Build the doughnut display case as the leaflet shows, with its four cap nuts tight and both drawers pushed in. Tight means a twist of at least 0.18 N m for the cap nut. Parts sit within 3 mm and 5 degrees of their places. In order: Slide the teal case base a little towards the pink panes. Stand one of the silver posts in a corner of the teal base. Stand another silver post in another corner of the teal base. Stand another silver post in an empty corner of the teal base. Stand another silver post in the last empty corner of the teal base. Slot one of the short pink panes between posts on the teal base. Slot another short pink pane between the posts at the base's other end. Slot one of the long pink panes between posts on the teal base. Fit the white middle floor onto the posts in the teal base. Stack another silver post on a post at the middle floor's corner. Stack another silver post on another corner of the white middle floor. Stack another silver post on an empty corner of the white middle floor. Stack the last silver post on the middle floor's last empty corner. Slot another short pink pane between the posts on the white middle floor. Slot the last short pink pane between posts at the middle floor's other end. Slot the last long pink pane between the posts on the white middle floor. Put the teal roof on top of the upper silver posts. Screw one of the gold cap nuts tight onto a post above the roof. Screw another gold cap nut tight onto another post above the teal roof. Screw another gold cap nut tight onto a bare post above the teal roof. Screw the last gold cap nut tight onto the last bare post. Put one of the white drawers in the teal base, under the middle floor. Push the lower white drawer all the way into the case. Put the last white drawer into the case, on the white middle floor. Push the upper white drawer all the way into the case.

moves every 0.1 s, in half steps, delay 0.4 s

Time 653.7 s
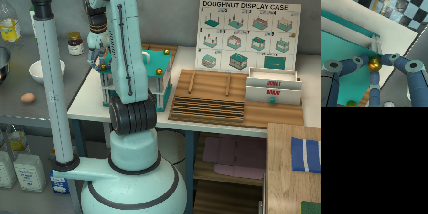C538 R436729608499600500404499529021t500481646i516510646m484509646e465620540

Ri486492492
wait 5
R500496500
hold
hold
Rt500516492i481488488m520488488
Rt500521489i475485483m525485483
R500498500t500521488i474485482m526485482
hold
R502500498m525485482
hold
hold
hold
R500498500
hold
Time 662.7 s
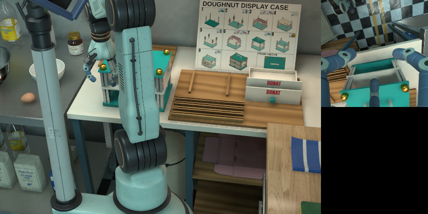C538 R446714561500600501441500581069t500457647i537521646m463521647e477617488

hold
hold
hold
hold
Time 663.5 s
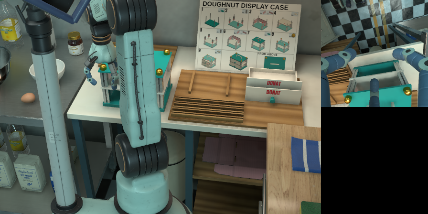C538 R446714561500600500441500581069t500457647i537521646m463521647e478617487

Rt500473499i525515498m475515498
Rt500483498
Rt500490498
Rt500495498m498501499
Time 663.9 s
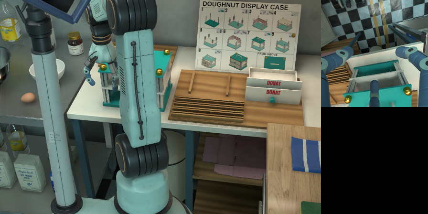C538 R446714561500600500441500581100t500442650i551529649m449529650e478617487

Rt500499499
R508500501500502500500t500503500i498499500m502499500
R528500502500504500500t500510503i489493504m511494504
R553500507502508500500t500505500i497498500m503498500
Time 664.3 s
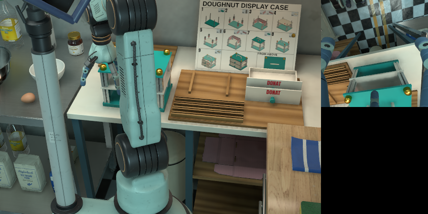C538 R446714561500600500441500581142t500418647i570541647m430541647e478617487

R579498511504512500500i498499499m501499499
R595498514504516500500t500505498i498499498m502498498
R603498513502518500500t500507501i491495502m509495502
R601498513502516498500t500500499i500500499m499500499
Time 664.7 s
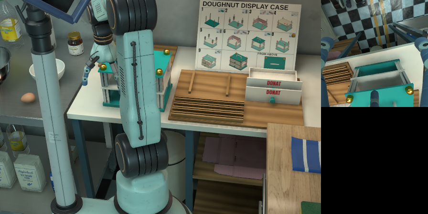C538 R450714561500600500443500582135t500424648i565538649m435538649e479616486

R601498511504516498500t500502500i499499499m501500499
R603498511504518498500t500508499i494497498m505497498
R603498511504518498500t500510500i492495499m508496499
R603498513502516498500t500509499i491495499m509495499
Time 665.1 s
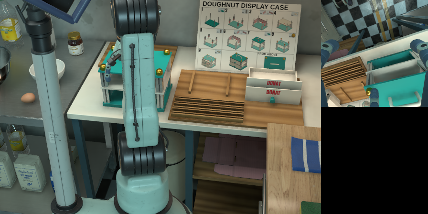C538 R471714564499600502453498588123t500430648i560535648m440535649e480616484

R603498513502516498500t500507500i496497500m508495500
R601500517504516498500t500505500i495497500m509494500
R600504522504516498500t500505500i495497500m504497500
R596508526504516500500t500506500i490495500m504498500
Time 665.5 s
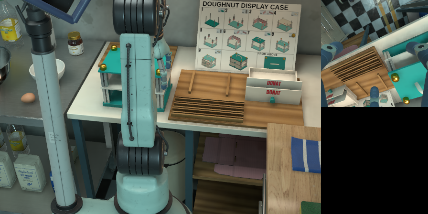C538 R493713567500600505464495593110t500437647i554531647m445532647e482616485

R596512532504516500500t500507500i495497500m504498500
R597514536504516498500t500508500i495497500m509495500
R593516538506514498500t500507500i496497500m504498500
R593516538506514500500t500507500i494496500
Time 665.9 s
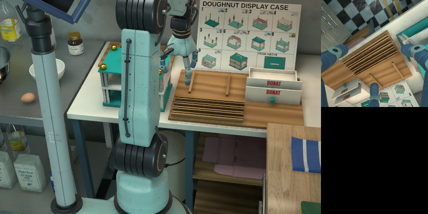C538 R514713571500600507475493597094t500445647i548528646m453527647e486618493

R595516538506514500500t500509499i486492498m513493498
R595516538506514500500t500502500i498499500m502499500
R593516540506514500500t500505500i496498500m504498500
R593514540506514500500t500504501i497498501m503498501
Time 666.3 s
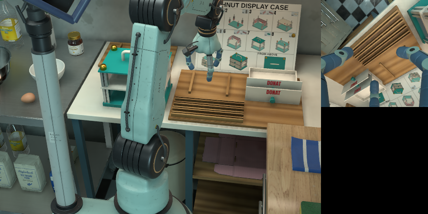C538 R535716578501599510486490599077t500454647i541524646m459523647e495623503

R595516540504514500500i496498500
R595516538504514500500t500507500i491495500m510494500
R593516540506514500500t500510497i489494497m511494497
R591520540508514499500t500503500i499499501m502499500
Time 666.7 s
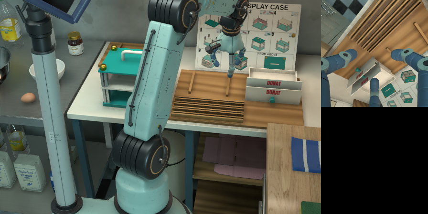C538 R555720587501599513497487599064t500460646i534520646m465521646e507631513

R587526538506514500500t500504501i497498501m503498501
R581536537506512498500t500508501m502499501
R575552537506510498500t500505500i496498500m504498500
R562560536504508500500t500506500i495497500m505497500
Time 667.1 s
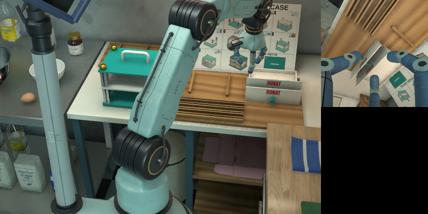C538 R576723595502599516507484598042t500470645i524514645m475514645e520644522

R552564531504508500500t500505500
R538558524t500505500i496498500m504497500
R517546515t500502499i498499499m502499499
R505534508t500509496i487493494m513493494
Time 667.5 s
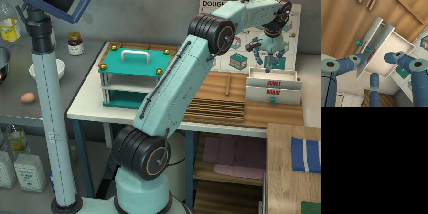C538 R592732603503598519515481597036t500475647i523513647m477513647e532662529

R500516502t500502499i497498499m503498499
Rt500509497i489494495m511494495
Rt500496502i504502503m496502503
hold
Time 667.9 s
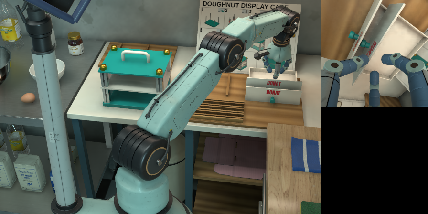C538 R599743607504598520518480596025t500481646i518511646m482511646e537673532

Rt500493502i507504503
R500502500t500497501m497502501
R500506502t500497501i503502501m497502501
R498510502498500502500m498501500
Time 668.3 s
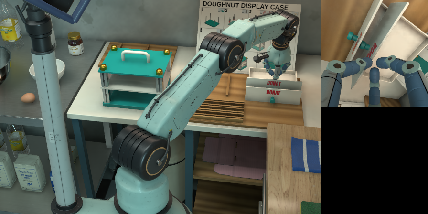C538 R599744607504598520518479596013t500485645i512507644m488507644e537673532

R498510502t500498500m498501500
R500508502498500500500
R500504500
hold
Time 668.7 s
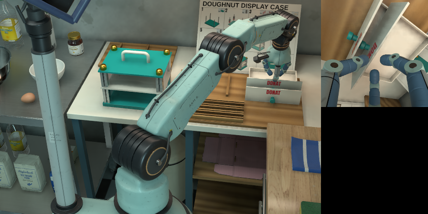C538 R599745607504598520518479596025t500479647i518510647m483510647e537674533

hold
hold
R500502500
R500506500
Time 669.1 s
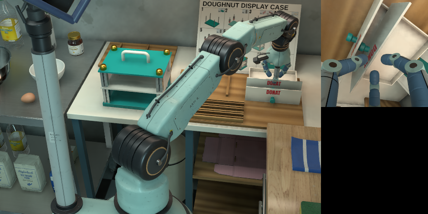C538 R599747608504598519518481596027t500478647i518511647m481511647e537675533

R500510500
R500512500
R500512500
R500510500
R500510502t500502499i497498499m502499499
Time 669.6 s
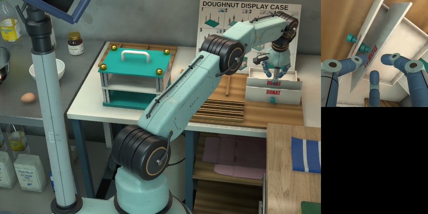C538 R599748608504598519518481596027t500478647i518511647m481511647e537676533

R500510502t500506498i492495496m508495497
R500510502t500502500i497498499m503498499
R500510500t500506498i492495496m508495496
R500510500t500499501i501501501m499501501
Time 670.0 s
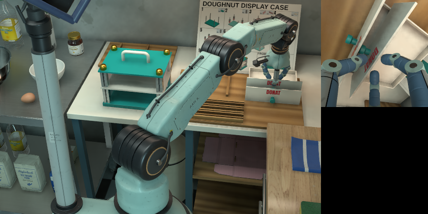C538 R599750608503598519518481596026t500478646i518510647m482511646e537676534

R500510500t500504498i495497498m506497498
Rt500499501i502501502m498502502
R500506500t500498501i505503502m496502502
hold
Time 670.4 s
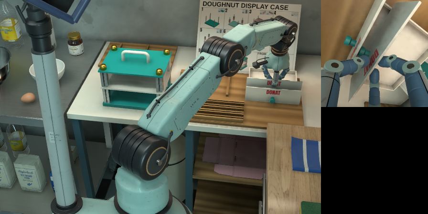C538 R599752608504598519518481596012t500484645i511506644m488507644e537677534

hold
Ri501501501
hold
hold
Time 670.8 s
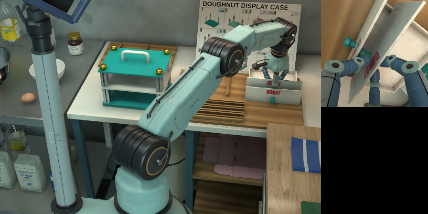C538 R599753608503598519518481596019t500482646i515508646m485509646e537678534

Rt500504500i496497500m504498500
Ri495497500
Rt500504500m504498500
Rt500504500i495497499m504498500
Rt500504500i495497499m504498500
Rt500499500i496498500m504498500
Ri496498500m504497500
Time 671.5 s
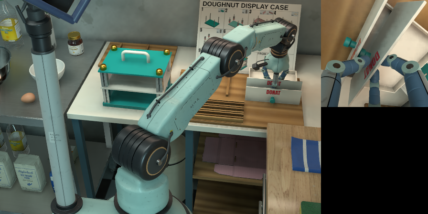C538 R599753608504598519518481596014t500485646i513507647m487507646e537678534

Ri496497500m504497500
Ri495497500m505497500
Rt500509496i488493492m512493492
Rt500522488i474485478m526485478
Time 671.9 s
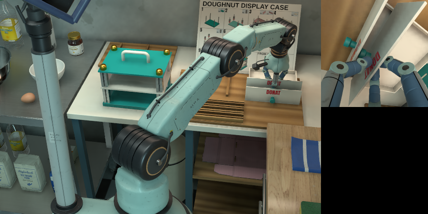C538 R599753608504598519518481596007t500486647i508505647m491506647e537678534

Rt500531479i464480461m536480462
Rt500531479i464480462
Rm535480463
Rt500529480
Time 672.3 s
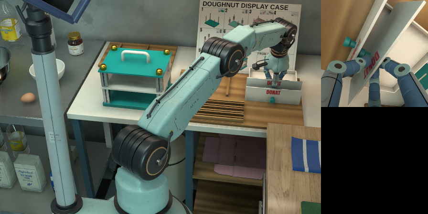C538 R599753608503598519518481596001t500487646i506502647m494503647e537678534

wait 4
R500496500
R500492500
R500488500
R500486500
R500488500
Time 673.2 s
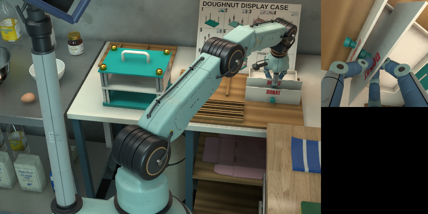C538 R599753608503598519518481596000t500489645i505503646m495503646e537678534

R500488500
R500488500
hold
hold
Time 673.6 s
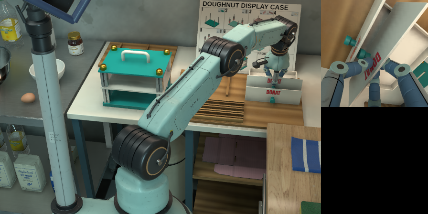C538 R599751608503598519518481596000t500490645i504503646m495503646e537677534

hold
hold
hold
R502490502504500500500
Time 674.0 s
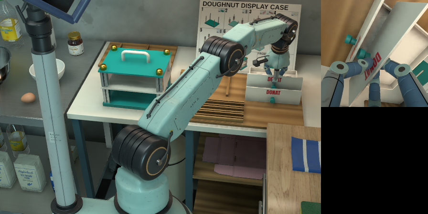C538 R599750608503598519518481596000t500490645i504503646m495503646e537677534

R502478502508498499500
R500462502510498497500
R498452502508500497500
R494446500506500500500
R490450495
R479462483
R466480472
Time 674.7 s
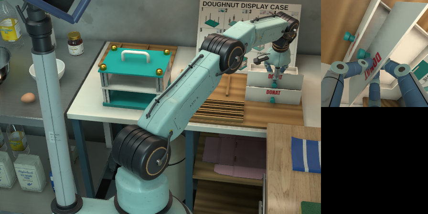C538 R599744609504597524517476596000t500490645i504503646m495503646e536671532

R456488465
R451492459
R451494459
R453496461498500500500
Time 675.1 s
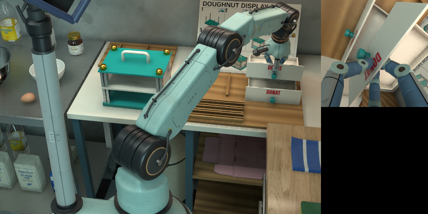C538 R596735606504597525517474595000t500490645i504503646m495503646e532661528

R453496461
R453496459
R453496461
R453498461498502500500
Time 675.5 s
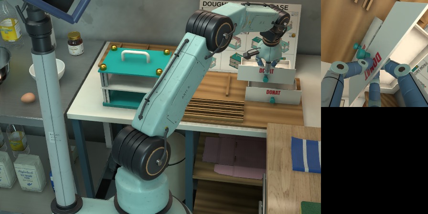C538 R586734598504597525517474595000t500490645i504503646m495503646e524647522

R453498461
R451496461
R451496461
R453496461
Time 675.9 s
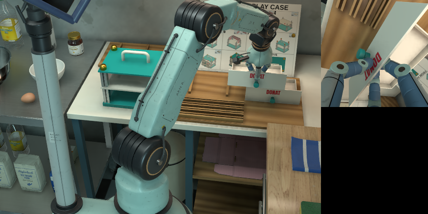C538 R575734589505597525518475595000t500490645i504503646m495503646e516637516

R453496461498500502500
R453498461
R453498461
R453500461
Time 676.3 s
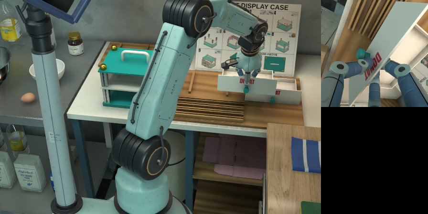C538 R565734581505597524518476595000t500490645i504503646m495503646e508630510

R451500461
R451500461
R451502463498502500500
R451504463
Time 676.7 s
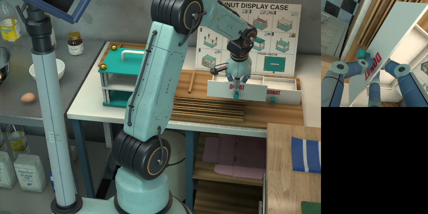C538 R555733572504597523518476595000t500490645i504503646m495503646e502625503

R452504465
R452504465
R449504463
R449504463
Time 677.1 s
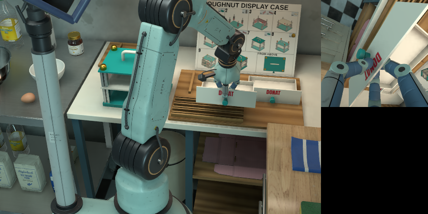C538 R544734564505597522519477595000t500490645i504503646m495503646e495621497

R450504465
R450506465498502502500
R450506467t500528480
R450506469
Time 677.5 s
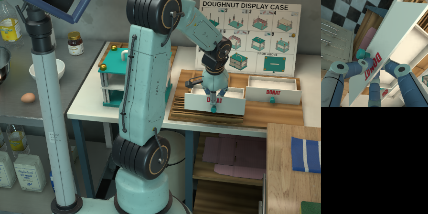C538 R534735556505597522519477595000t500490645i504503646m495503646e488618490

R448506475
R449508481
R445508488
R443508494
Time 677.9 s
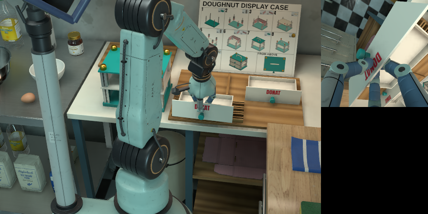C538 R523737549504598521520478595000t500490644i504503646m495503646e483616483

R442512500500502500500
R444512508502502500500
R441514512
R441512514
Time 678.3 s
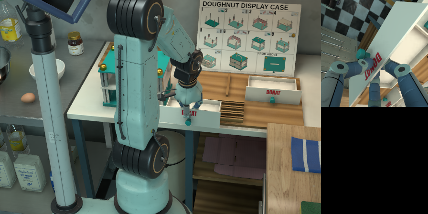C538 R511739545505598521520478595000t500490644i504503646m495503646e480615478

R443512512502502502500
R443512512
R441512512
R439512512502500500500
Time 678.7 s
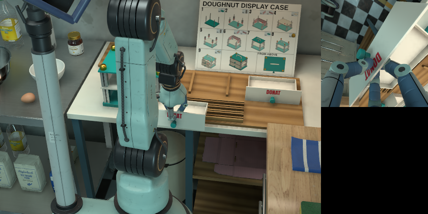C538 R499742547505597522521478595000t500490644i504503646m495503646e480615479

R441514512
R441514514502502502500
R441512514
R443514514
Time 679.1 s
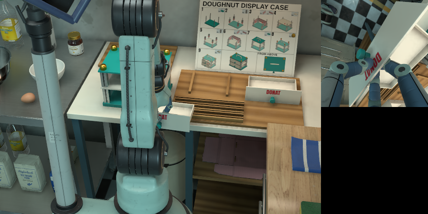C538 R486745550506597522522477595000t500490644i504503646m495503646e481616482

R443514514
R443516516502502500500
R443518516504502500500
R445518518506500500500
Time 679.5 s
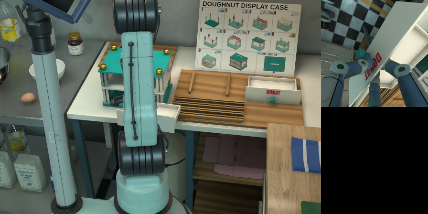C538 R473748553506597523523477594000t500490644i504503646m495503646e479617489

R453518517506500500500
R461516517506500500500
R471512514
R481508509
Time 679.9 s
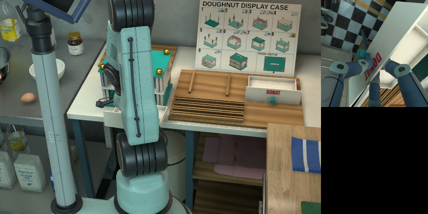C538 R461752556507597524524475594000t500490644i504503646m495503646e475619497

R488504505
R496500502
hold
R502498500502500500500
